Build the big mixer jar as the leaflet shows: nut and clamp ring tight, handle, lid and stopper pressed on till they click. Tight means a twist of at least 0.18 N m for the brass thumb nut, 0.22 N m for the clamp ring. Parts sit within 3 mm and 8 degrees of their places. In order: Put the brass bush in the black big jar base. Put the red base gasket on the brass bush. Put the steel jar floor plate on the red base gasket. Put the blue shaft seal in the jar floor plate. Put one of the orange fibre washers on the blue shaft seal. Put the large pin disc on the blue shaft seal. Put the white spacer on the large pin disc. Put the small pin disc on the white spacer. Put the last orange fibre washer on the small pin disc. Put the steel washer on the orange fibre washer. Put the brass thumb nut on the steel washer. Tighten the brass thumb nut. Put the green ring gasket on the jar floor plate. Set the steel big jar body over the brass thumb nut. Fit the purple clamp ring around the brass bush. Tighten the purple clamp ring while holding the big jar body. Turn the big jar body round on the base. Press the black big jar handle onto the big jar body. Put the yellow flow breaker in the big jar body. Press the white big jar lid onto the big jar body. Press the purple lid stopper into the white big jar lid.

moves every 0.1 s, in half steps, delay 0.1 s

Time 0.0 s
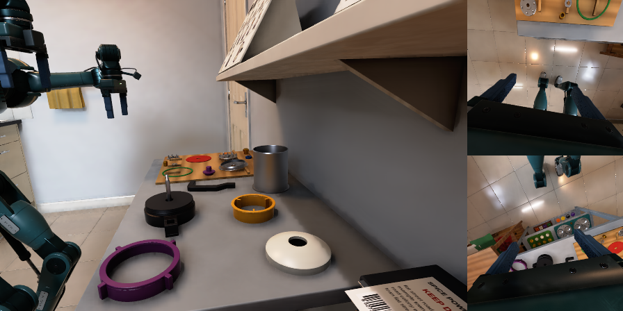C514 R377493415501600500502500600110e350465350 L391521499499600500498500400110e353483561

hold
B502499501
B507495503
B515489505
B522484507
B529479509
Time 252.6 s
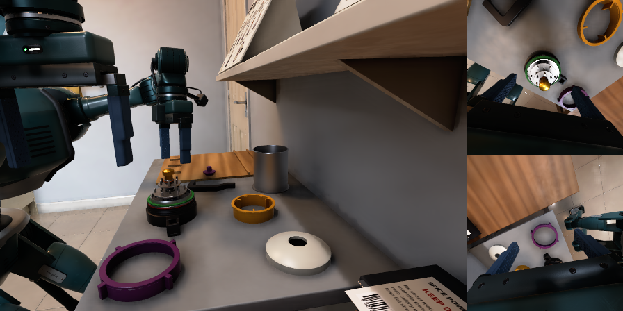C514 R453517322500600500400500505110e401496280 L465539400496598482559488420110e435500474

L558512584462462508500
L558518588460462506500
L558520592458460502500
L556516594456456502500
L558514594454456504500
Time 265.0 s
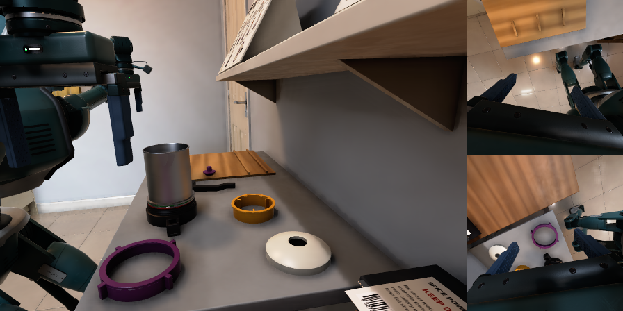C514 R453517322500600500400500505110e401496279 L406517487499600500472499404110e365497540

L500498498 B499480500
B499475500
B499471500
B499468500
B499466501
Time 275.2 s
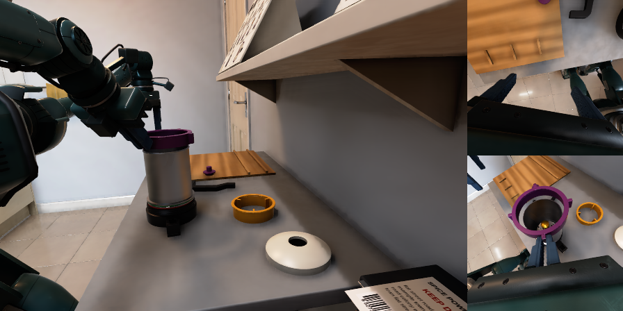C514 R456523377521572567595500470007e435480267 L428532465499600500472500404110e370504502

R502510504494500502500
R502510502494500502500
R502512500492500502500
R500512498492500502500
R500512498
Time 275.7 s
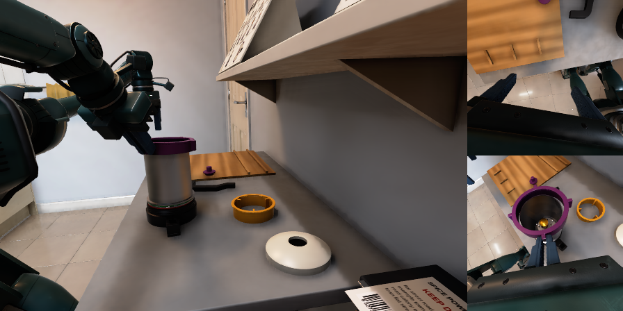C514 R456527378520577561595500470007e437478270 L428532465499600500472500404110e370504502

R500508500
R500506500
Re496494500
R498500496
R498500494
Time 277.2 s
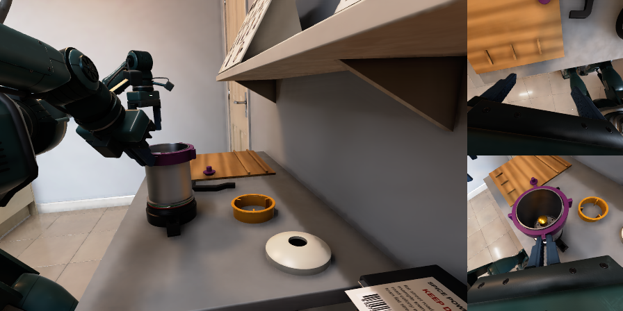C514 R456532378521571567595500470007e437482267 L428532465499600500472500404110e370504502

R500510502
R502508502
R500504500
hold
R500500500
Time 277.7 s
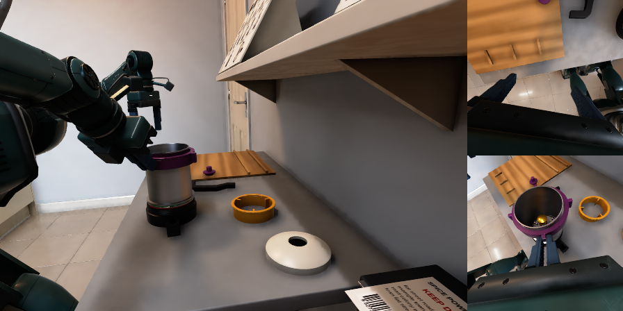C514 R456534378521571567595499470007e437483267 L428532465499600500472500404110e370504502

hold
hold
R500526500
R500554500
R500566500502500500500e518524508
R500566500e520528508
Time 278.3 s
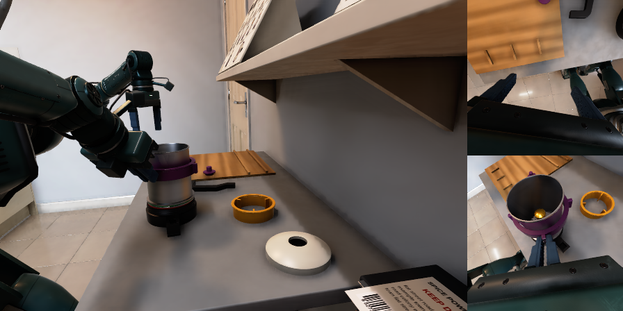C514 R457542378522571567595499470007e439485268 L428532465499600500472500404110e370504502

R498556500e518530506
R498542500
R500522500
hold
hold
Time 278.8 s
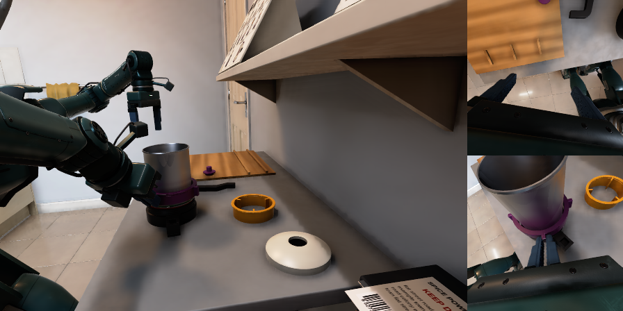C514 R457554378522570568595500470007e443492270 L428532465499600500472500404110e370504502

hold
R500502500
R500506500
R500510500
R500512500
R500512500
R500510500
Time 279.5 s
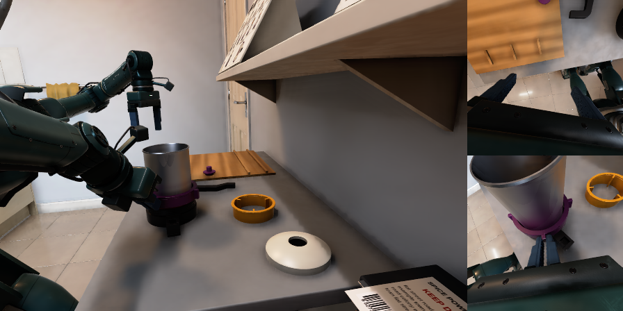C514 R457556378522570568595499470007e444493270 L428532465499600500472500404110e370504502

R500508500
R500506500
hold
R500500500
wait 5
R500500500500500500517
hold
hold
hold
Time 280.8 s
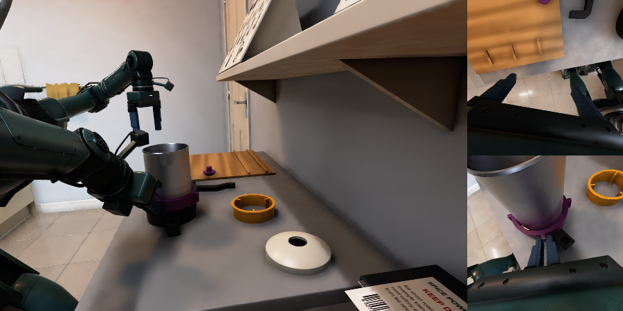C514 R457558378522570568595499470007e445495270 L428532465499600500472500404110e370504502

hold
hold
hold
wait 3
R496484484498500500500 L506498486500472500478
R490470464 L514498470500442500500
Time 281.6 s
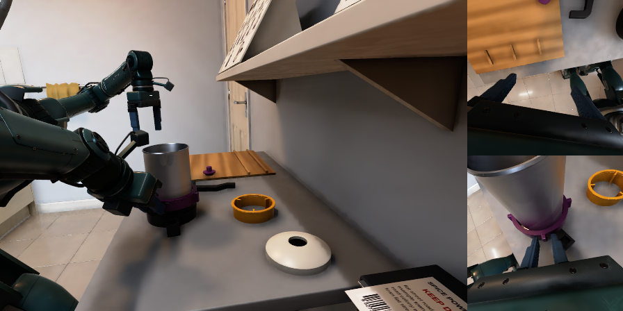C514 R457558378522570568595499470024e445495270 L428532465499600500472500404110e370504502

R488478446496498502500 L516496464500434500500
R490494436492496504476 L516496466500434500500
R490502426492496502500 L516498466500434500500
R492506422490496502500e436534434 L516498466500434500500e526476492
R502508436490494504500e452534452 L514496466500434500500
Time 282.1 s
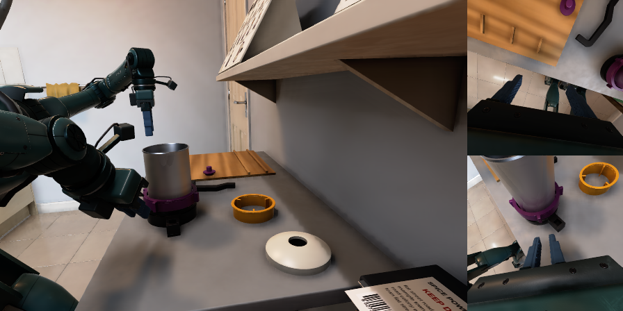C514 R454554363519574565596499472012e431494256 L432531456499600501531501405088e378500501

R512508460490494504500 L516496468500434500500
R524510502492494502500 L516498468498434500500
R530510540492494502500 L516496466498432500500
R532510566492496502500 L516496466500432498500
R530508574494496500500 L516498466500434498500e524474484
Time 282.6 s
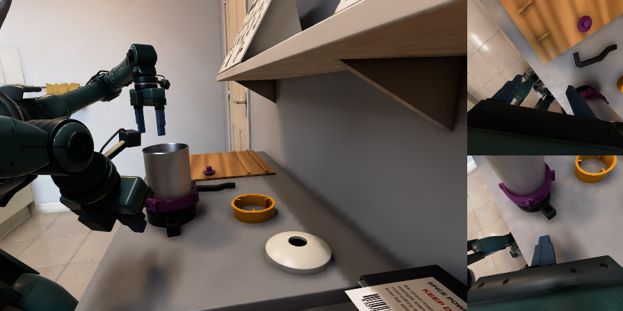C514 R458556357514579559597500478000e431496254 L437530446499600500582501443088e386494497

R524506566496496500500 L514498466500434500500e524472482
R518504552498498500500 L514496466500434500500e526476482
R510502530 L516496466500434500500e524478482
R502500510500500500500 L516496466498434500500e524476480
L516496466500434500500e522476480
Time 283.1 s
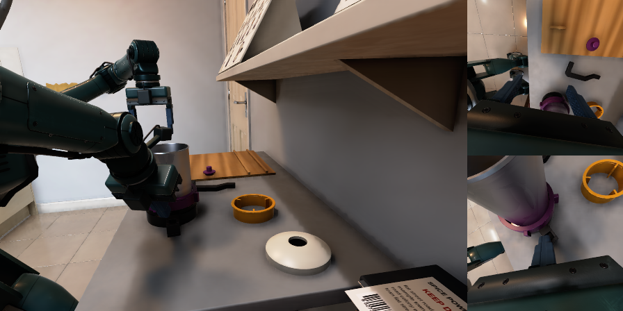C514 R464558373512582556598500480000e444491272 L441530437499600501600501504088e393487492

L516496466500434500500e524476476
L516496464500434500500e522476476
L516494464500434500500e522474474
L516494464500434498500e522474472
L518494464500434498500e520472470
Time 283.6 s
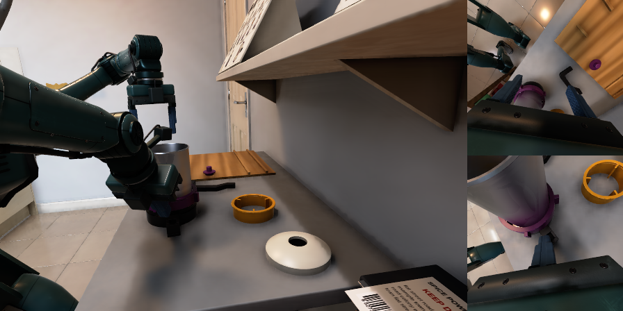C514 R463558373512582556598500480000e444491272 L446528427498600501578501563088e400480485

R500500500 L518494462500434500500
L518492460500434500500
L518490458498434500500
L518490458500434500500
L520490458500434500500e516468456
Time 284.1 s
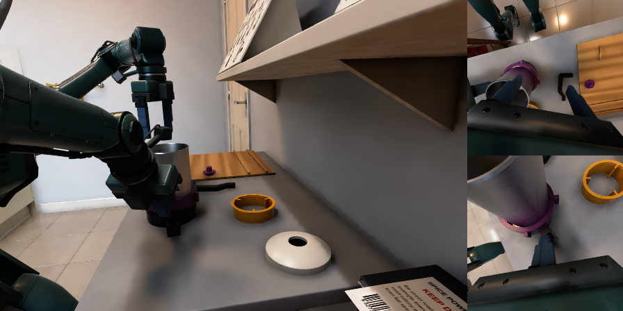C514 R464558373512582556598500480000e444491272 L451526416498600500525500597088e406472476

L520490458500434498500e512466454
L518490458500432498500
L518492460500434500500
L518494462500434500500
L516494464500434500500
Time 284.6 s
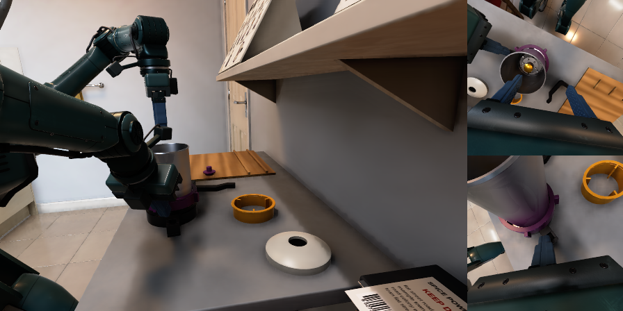C514 R464557373512582556598500480000e444491272 L456524405499600501461499592088e410464463

L514498466500434500500
L514502470500434500500
L512506478500434500500e496480466
L508508484500436498500e494480470
L504516490500444498500e496486480
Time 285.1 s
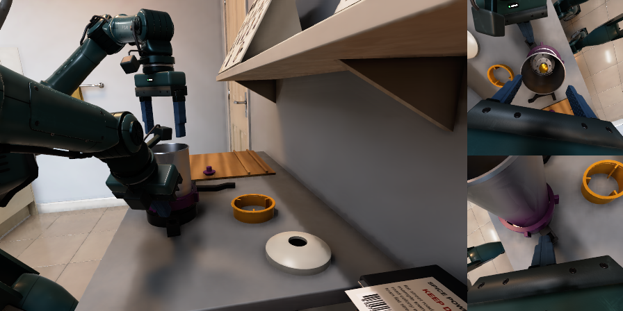C514 R464558373512582556598500480000e444491272 L460524396498600501414498550088e412459452

L502522494500456500500e498492486
L502516498498474500500
hold
L500500500500500500500
hold
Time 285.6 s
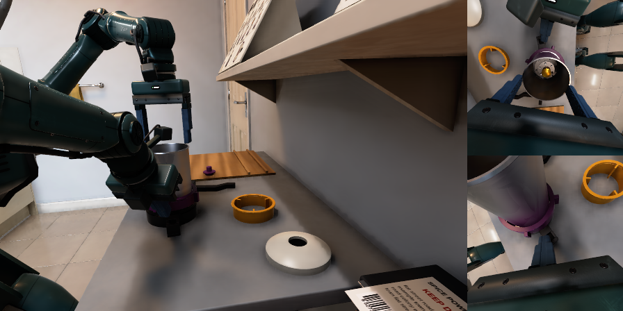C514 R464558373512582556598500480000e444491272 L461527395499600500402499518088e411457449

L500500500
hold
hold
L498506500
L498514502
L498516502
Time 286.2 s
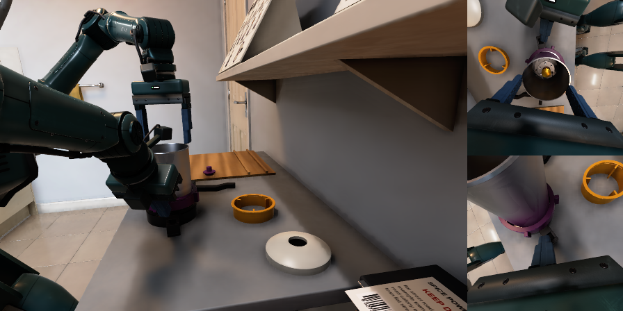C514 R464557373512582556598500480000e444491272 L461527395499600500402499519088e411457449

L498514500
hold
L500504500
hold
hold
L500508500
L500510500
L500514500
L500516500
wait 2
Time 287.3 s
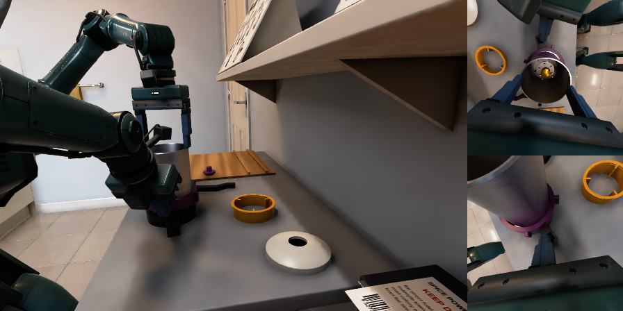C514 R463557373512582556598500480000e444491272 L460530395499600500402499519088e412457449

R496506510500504500500
R490510518500510500500 L500518500
R480506516500522500500
R470504508498532500500e504470528 L500516500
R464502508498536500500
